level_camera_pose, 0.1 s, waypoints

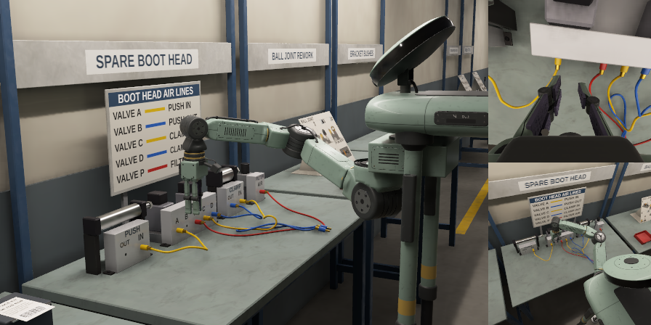R -159 461 1799, -2 100 1, 37 0 93, 30. Base. Camera 576, 0 18 98, 100 2 0
R460615700498600501537500593030 B500500500

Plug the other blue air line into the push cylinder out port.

R485616713499600500510500599030
